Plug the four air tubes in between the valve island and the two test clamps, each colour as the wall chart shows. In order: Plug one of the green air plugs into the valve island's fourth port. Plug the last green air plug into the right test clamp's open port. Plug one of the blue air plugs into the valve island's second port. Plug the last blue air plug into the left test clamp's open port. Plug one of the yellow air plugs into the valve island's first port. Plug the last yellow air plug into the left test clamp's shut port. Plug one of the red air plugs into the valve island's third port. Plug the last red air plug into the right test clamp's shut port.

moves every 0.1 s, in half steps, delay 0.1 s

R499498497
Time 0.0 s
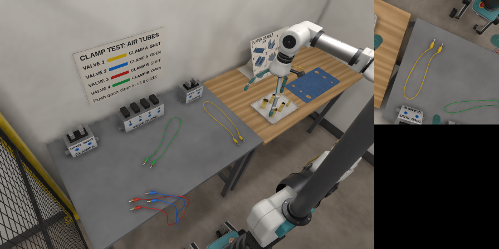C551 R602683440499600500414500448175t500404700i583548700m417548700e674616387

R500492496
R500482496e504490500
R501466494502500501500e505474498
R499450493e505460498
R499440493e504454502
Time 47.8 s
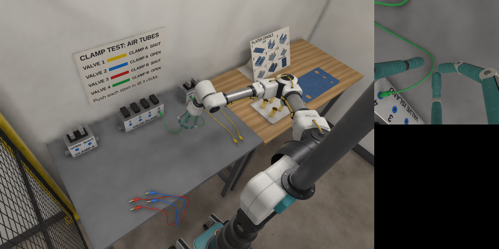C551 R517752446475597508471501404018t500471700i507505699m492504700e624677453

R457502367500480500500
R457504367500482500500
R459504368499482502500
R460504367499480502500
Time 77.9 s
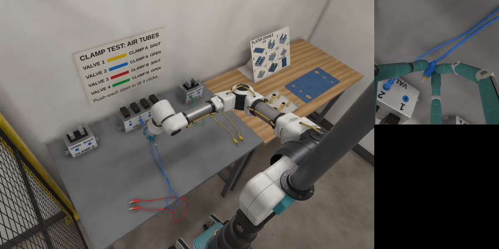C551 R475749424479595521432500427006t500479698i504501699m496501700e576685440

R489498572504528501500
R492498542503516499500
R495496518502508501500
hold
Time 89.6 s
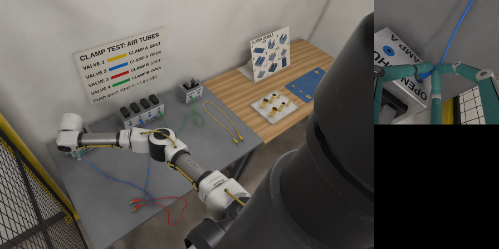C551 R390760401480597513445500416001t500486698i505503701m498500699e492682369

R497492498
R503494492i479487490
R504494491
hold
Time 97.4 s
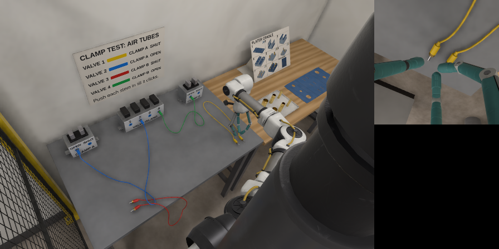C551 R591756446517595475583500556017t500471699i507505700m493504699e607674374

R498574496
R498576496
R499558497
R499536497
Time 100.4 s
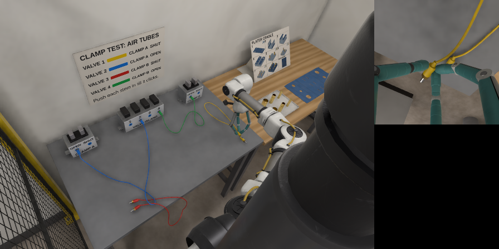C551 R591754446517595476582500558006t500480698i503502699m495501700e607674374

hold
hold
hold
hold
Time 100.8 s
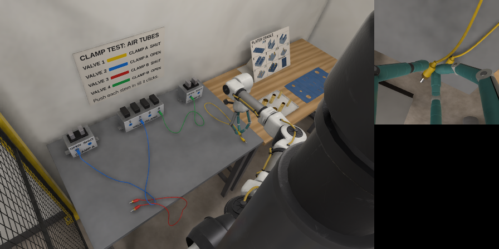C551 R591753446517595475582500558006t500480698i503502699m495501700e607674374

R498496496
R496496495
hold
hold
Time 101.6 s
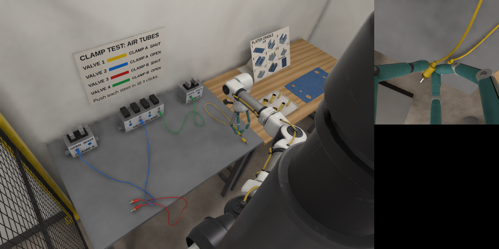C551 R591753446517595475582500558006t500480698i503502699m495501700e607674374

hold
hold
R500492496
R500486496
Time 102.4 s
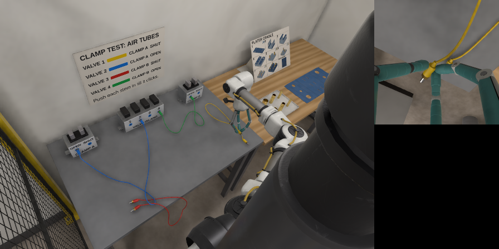C551 R590750446517596476581500559006t500480698i503502699m495501700e607673374

R417490489500444500500
R393498485500428500500e476508515
R375500483500418500500
R369500482500414500500
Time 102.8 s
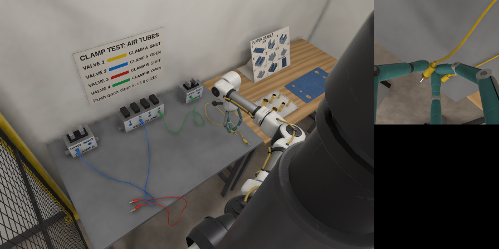C551 R577749445524596483557500582006t500480698i503502699m495501700e606673375

R367502481500412500500
R367502481499412502500t500510497i485492493m517492492
R370502480499412502500t500509498i486492494m516492493
R370500480501412503500t500511497i484491492m518491492
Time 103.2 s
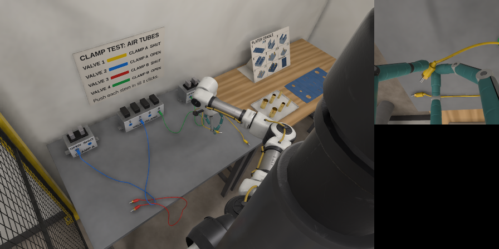C551 R554750443529596497508500600006t500480698i503502699m495501700e599676379

R370500480501412503500t500513496i482490491m520490490
R372500481501412503500t500511497i484491492m518491492e454514520
R373502482499412502500t500509498i486492494m515492493e451510521
R373502482499412502500
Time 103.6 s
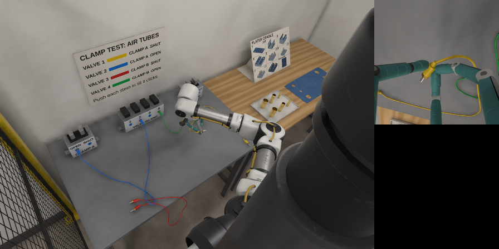C551 R531750441525596512456500590006t500480698i503502699m495501700e592679382

R373502482499412502500
R374500481499412502500t500511497i485492493m517492492
R375500483502412501500t500510497i486492493m516493493
R375500483502412501500
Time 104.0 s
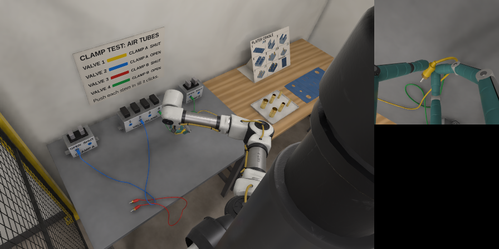C551 R509751439516596522417501555006t500480699i503502699m495501700e583681385

R376500486499412502500
R376500486499412502500e445498515
R377502487499412502500
R377502487502412501500
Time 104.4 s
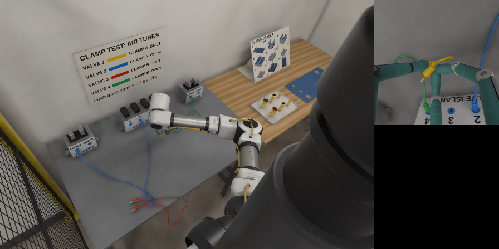C551 R487752437502596527400500506006t500480698i503502699m495501700e573683388

R378502490502412501500
R379504491500414500500
R387510501499424502500
R400518511499438502500
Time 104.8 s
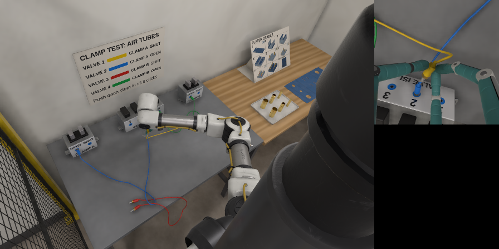C551 R465753436489596524411500455006t500480698i503502699m495501700e562683390

R423526524502460501500
R444528531502478501500
R467522526t500511497i484491492m518491492
R482514517t500509497i486492493m515492493
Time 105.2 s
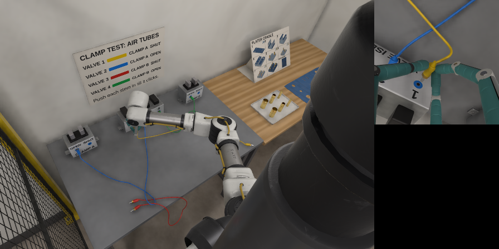C551 R451757440483597520423500436006t500480698i503502699m495501700e549684390

hold
R499500502
hold
hold
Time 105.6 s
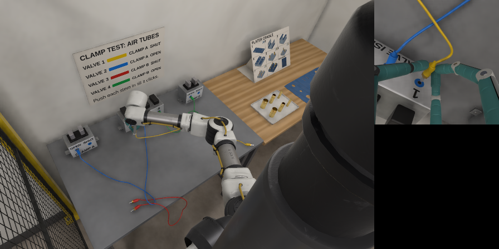C551 R450759442483596520424500435006t500480698i503501699m495501700e546685389

hold
R498500496508500505500
R497504498517502511500
R497506498515502510500
R497504498
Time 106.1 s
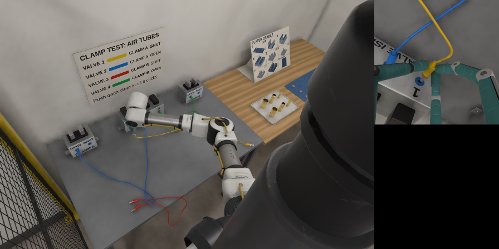C551 R449759442480595524424500436006t500480698i503501699m495501700e548686389

R494502501
R493502503
R495502504
R493502503
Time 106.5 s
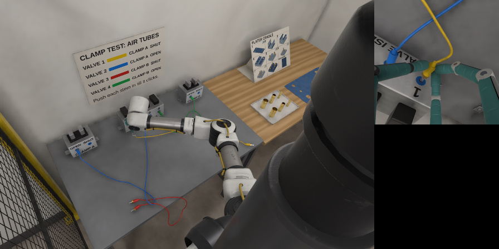C551 R449760443478594528423501436006t500480698i503501699m495501700e549687389

R493500503
R493498503
R496496502
R496494502
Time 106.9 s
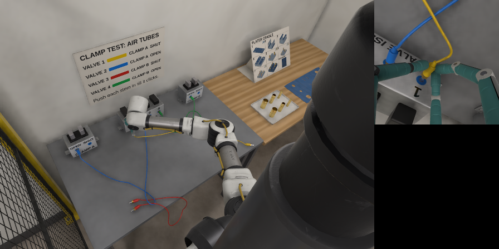C551 R448761444478594527423501436006t500480698i503501699m495501700e548688389

R496496502t500511497i484491492m518492492
Rt500513496i482490491m519490490
R497496501t500515496i480489490m521489489
hold
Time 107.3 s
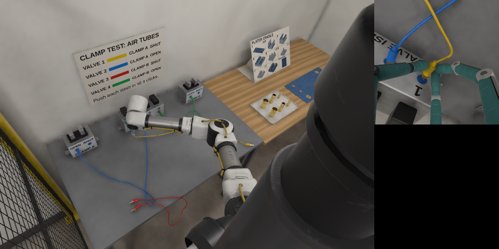C551 R447761444478594527423501436006t500480698i504501699m496501699e547688389

Rt500514496
hold
R497496501
R496494502
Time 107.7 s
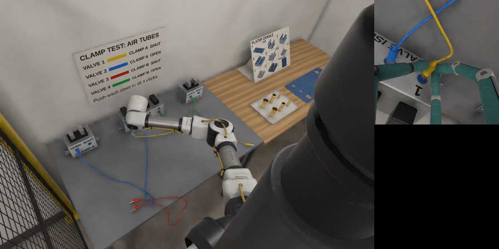C551 R447761444478594527423501436005t500480698i504501699m496501699e547687389

R494494506
R492494509
hold
R493496503
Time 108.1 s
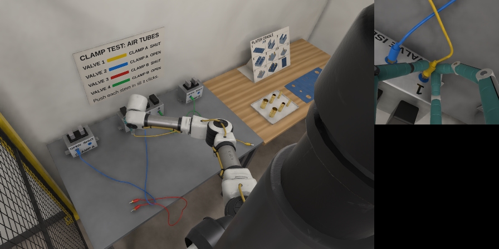C551 R447761445478594527423501436005t500480698i504501699m496501699e546687389

hold
hold
Rt500494500i504503501m496504501
hold
hold
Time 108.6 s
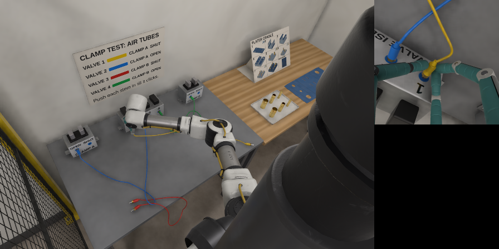C551 R446760446478594527423501436010t500478698i506502700m495502699e546687389

Rt500495500i501501500
Rt500497500m497501500
Rt500499500m495501500
Rm494501500
Rm493502501
Rm492502502
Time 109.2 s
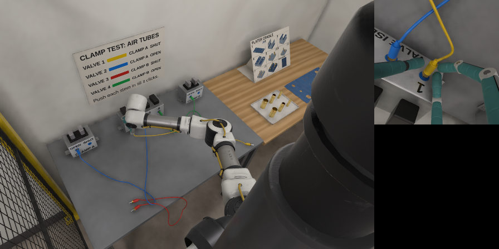C551 R446761446478594528423501436016t500473698i507504700m493504699e546687389

Rm493501503
Rm494500502
Rm495499502
Rm496498502
R498496499500498500500t500500502i497499500m503498500
R503496495497488498500t500502502i495497500m506497499
R508496491493476493500t500503501
R510494488491468492500t500506500e498480506
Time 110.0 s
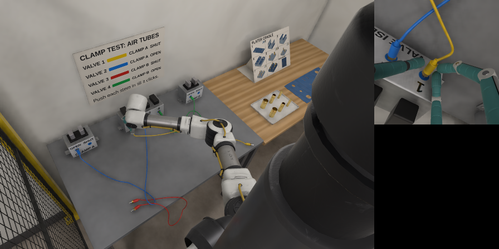C551 R446761446478594527425501434014t500473700i505503700m494503700e546687389

R511494486491466492500t500506500i497499499
R510496485491468492500t500506500m503499499
R509496487492470490500t500502499i496498498m504498498
R508498488t500507498i489494496m512494496
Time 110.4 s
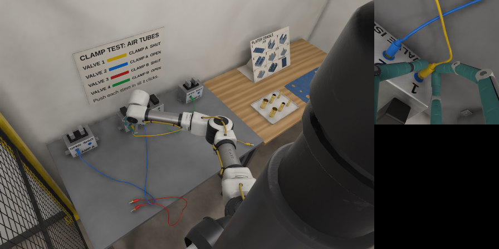C551 R448760444478596518439500421008t500479700i504502700m494502701e546684390

R507500493498488496500t500513496i484491493m519491492
R507500497498496499500t500516495i482490491m522490490
R503500499i482491491
R498500503t500507498i488494495m517495494
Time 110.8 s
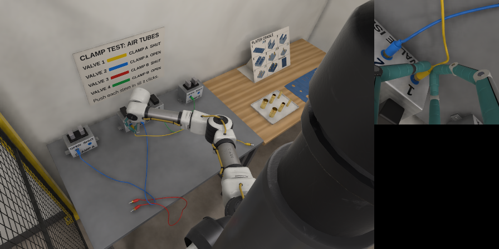C551 R450761443479597514446500416003t500483698i501500699m494499700e546683390

R494498506t500504499i491496496m514496495
R493496507i490495496
R490496508i491495496
R489494510
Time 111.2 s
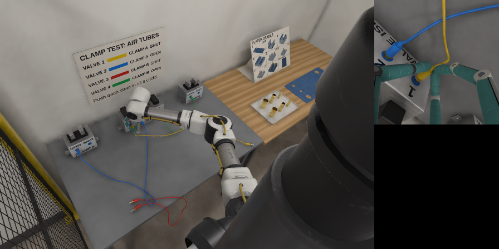C551 R450761443480597513446500416003t500484698i502501700m494501701e544683390

R486494510
R485492512
R484492511
R484492511
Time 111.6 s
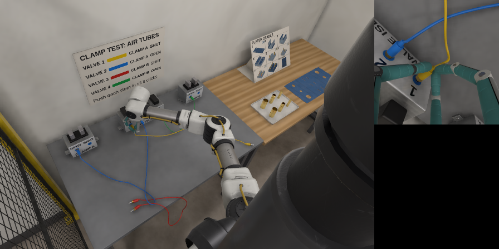C551 R449761444480597512446500416003t500485698i502502700m494502701e543683390

R487492508
R488490507
hold
hold
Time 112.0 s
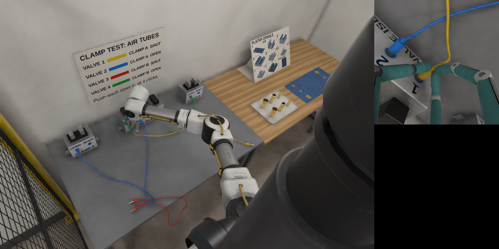C551 R449760445480597512446500416003t500485698i502502700m494502701e541683390

Ri489493495m514493494
R494492498t500504499i488492494m515493493
R500492493t500505499i486491493m517492493
R501492491t500503500i490493495m513494495
hold
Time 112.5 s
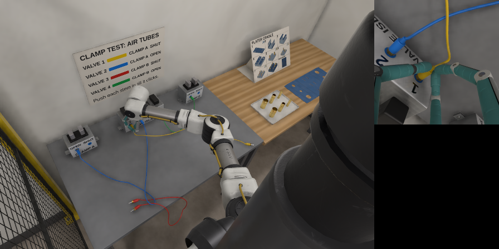C551 R448760444480597513446500416003t500485698i502501700m494501701e542683390

R500494496
hold
Rm514495495
hold
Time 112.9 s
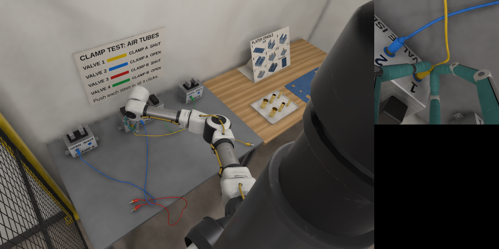C551 R448760444479597513446500416004t500484699i502500700m494500701e543683390

Rt500495499i503502499m498505499
Rt500497499
Rt500497499i504503500
Rt500494500i504502501m501501500
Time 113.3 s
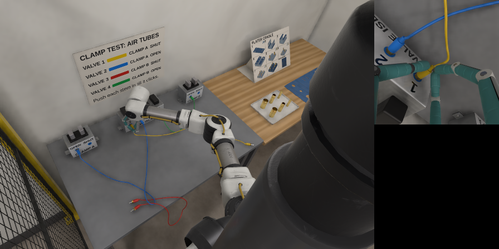C551 R448760444479597513446500416009t500481698i503502699m492503700e544683390

Rt500493501m501500500
Rt500493502
hold
hold
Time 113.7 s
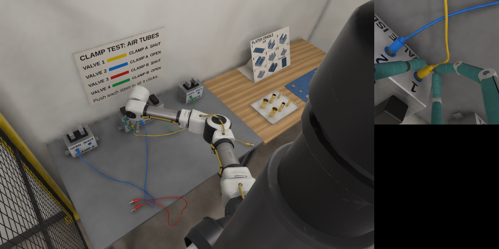C551 R449760444479597513446500416015t500473699i505504699m493504700e544683390

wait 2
R502492494
R504484491
R510466485
R516452479
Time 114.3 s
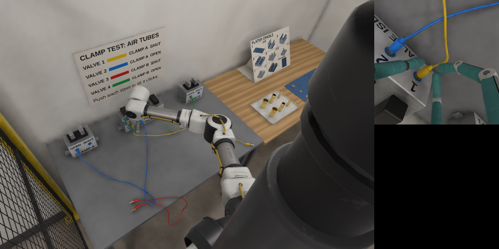C551 R449759444479597513446500416017t500472700i507504700m493504700e544683390

R530450479500508500500
R547458483500520500500
R574472493500536500500
R597484501500552500500e583494497
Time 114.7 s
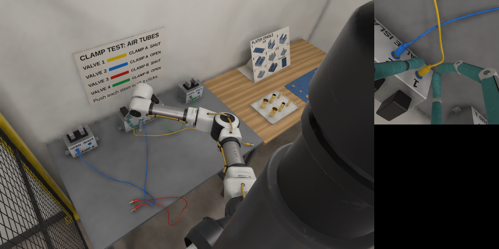C551 R455751441480597515440500420017t500472700i507504700m493504700e551680391

R617494507500564500500e593494493
R625496509500568500500e593494489
R627498510500570500500e591494485
R627498513502570501500
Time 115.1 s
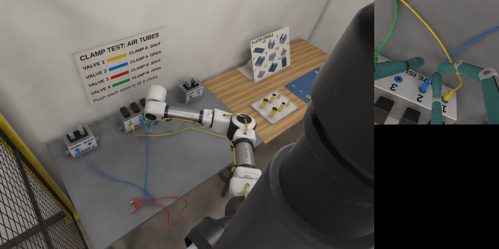C551 R475750443486597522415500447017t500472700i507504700m493504700e566679390

R628500512501572498500
R627500513501572498500
R627500513501572498500
R627498513503572499500
